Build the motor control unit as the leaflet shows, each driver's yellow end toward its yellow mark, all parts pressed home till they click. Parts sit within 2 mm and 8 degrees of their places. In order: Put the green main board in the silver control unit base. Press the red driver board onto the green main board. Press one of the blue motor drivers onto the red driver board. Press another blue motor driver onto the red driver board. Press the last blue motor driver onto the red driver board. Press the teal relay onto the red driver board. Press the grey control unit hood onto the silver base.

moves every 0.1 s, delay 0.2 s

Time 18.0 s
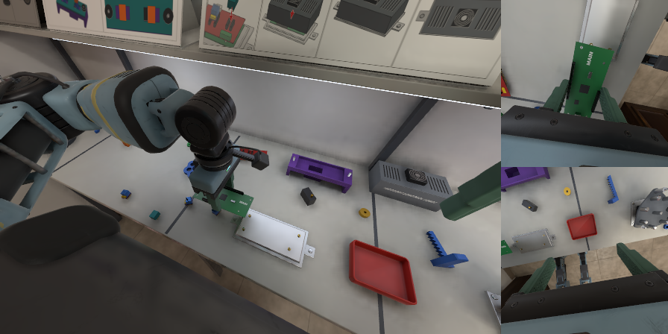C548 R567546266500600499592500460110e622510215 L485591303499600498461498408055e410541320 E523549

L518513491
L507515496
L502509500
hold
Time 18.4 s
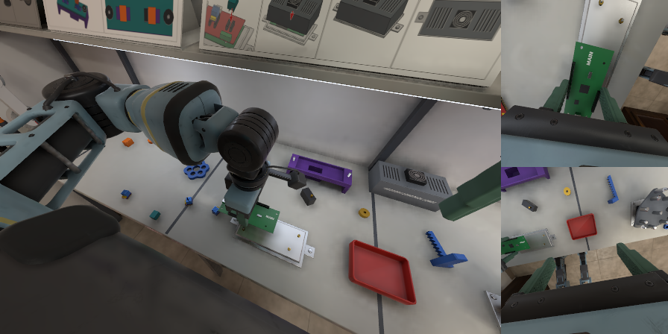C548 R567547266500600499592500460110e622511215 L498595297500600499460499408055e426543324 E523549

hold
hold
L498500498
L497500497500501500500
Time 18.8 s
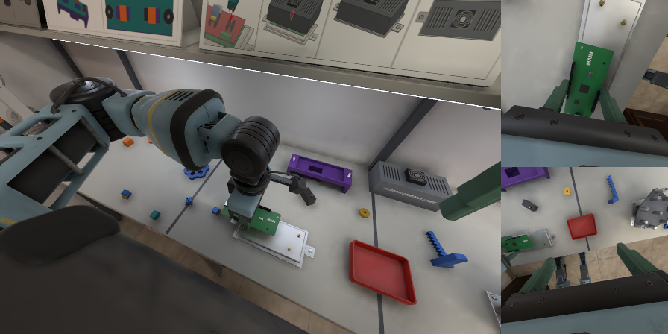C548 R567547266500600499592500460110e622511215 L499598296500600499460499408055e426544324 E523549

L497501497
L498503498
L499504499
L500504500
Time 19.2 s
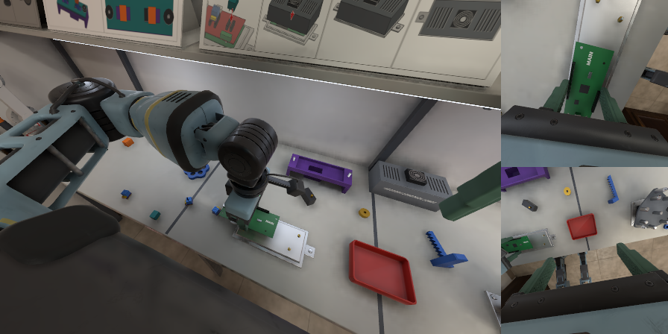C548 R567547266500600499592500460110e622511215 L498598295500600499459499409055e426544323 E523549

L500504500
L500505500
L500507500
L500508500
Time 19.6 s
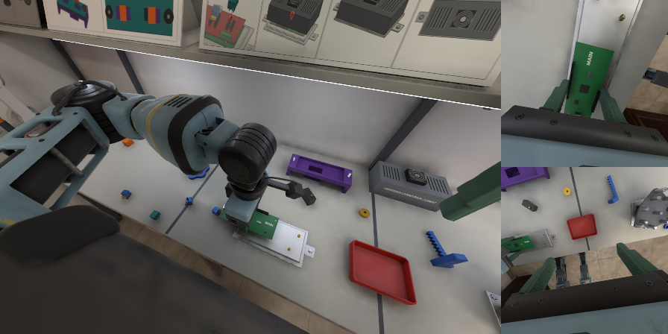C548 R567547266500600499592500460110e622511215 L498600295500600499459499409055e426545323 E523549

L500510500
L500513500
L500514500
hold
hold
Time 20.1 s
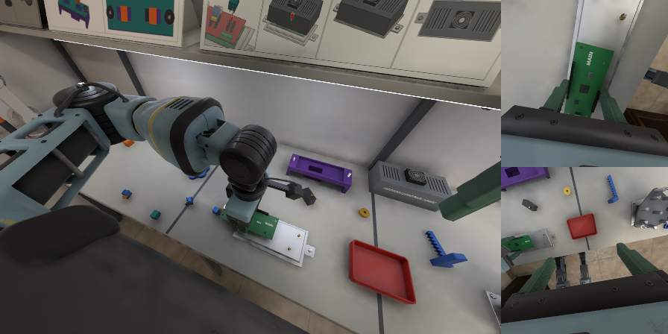C548 R567547266500600499592500460110e623511215 L498601296500600499459499409055e426546324 E523549

L500505500
L501497499
L506492497
L511490495
L509494497
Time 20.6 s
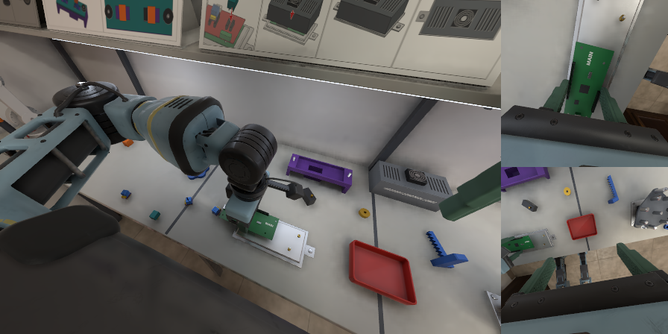C548 R567547266500600499592500460110e622511215 L498600295500600499459499409055e426546323 E523549

hold
hold
hold
L492500498
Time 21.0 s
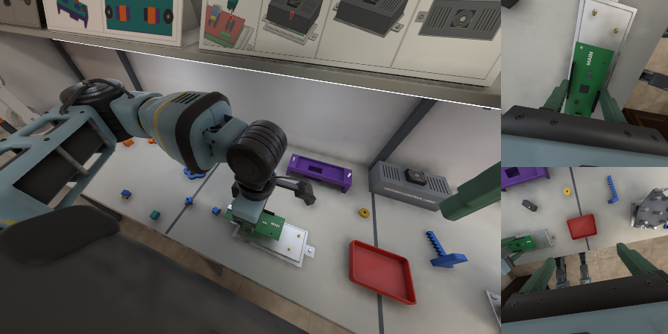C548 R567547266500600499592500460110e622511215 L501598294500600499459499409055e430545324 E523549

L486501497
L486503498
L491505499
L496505499
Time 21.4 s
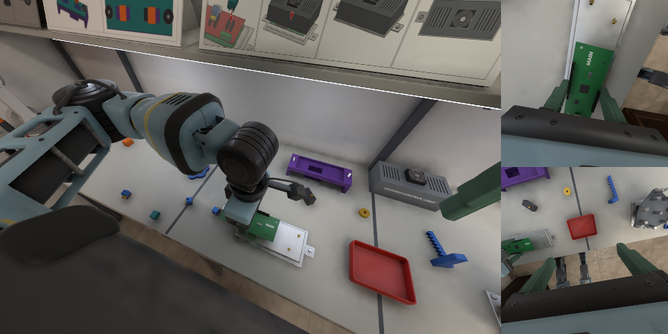C548 R567547266500600499592500460110e623511215 L497598293500600499459500409055e426545323 E523549

L499504499
L500504500
L500505500e501500500
L500507500
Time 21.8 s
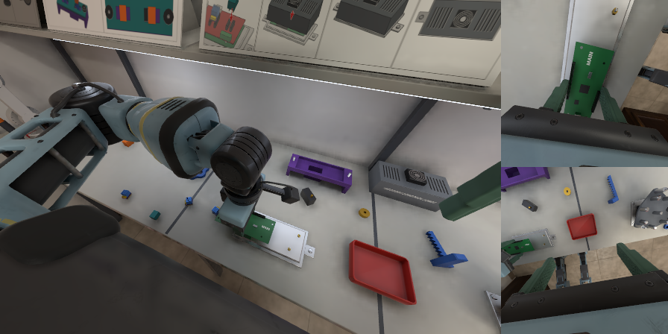C548 R567547266500600499592500460110e622511215 L495600293500600499459499409055e424546323 E523549

L500509500
L500512500
L500515500
L500516500
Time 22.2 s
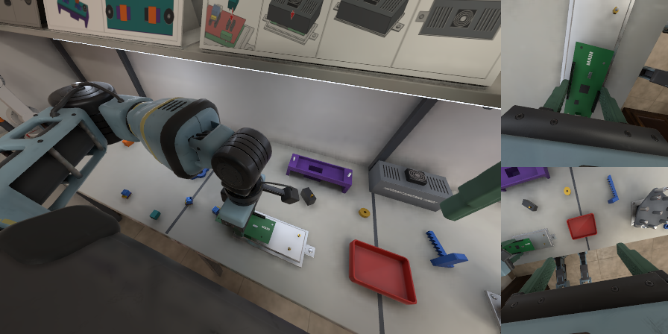C548 R567546266500600499592500460110e623511215 L495601293500600499459499409055e424546323 E523549

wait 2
L500506500
L501497499
L506493497
L511492495
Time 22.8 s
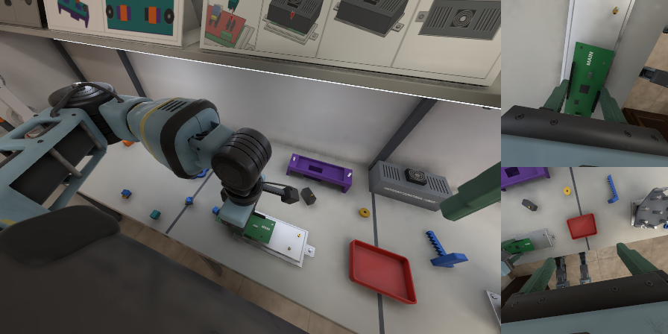C548 R567546266500600499592500460110e623511215 L495601293500600499459500409055e424546323 E523549

L508495496
L503498499
hold
hold
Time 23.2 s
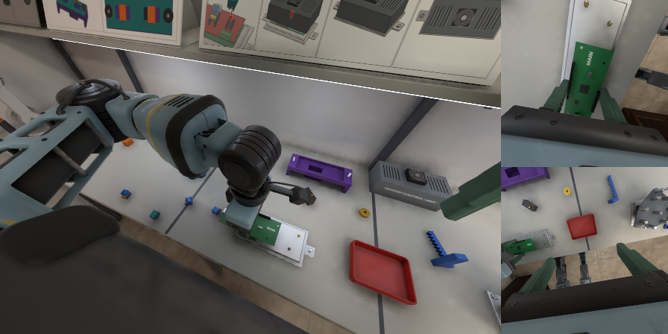C548 R567546266500600499592500460110e622510215 L498598291500600499459499409055e428545324 E523549

L503501501
L505502501
L505503501
L503504501
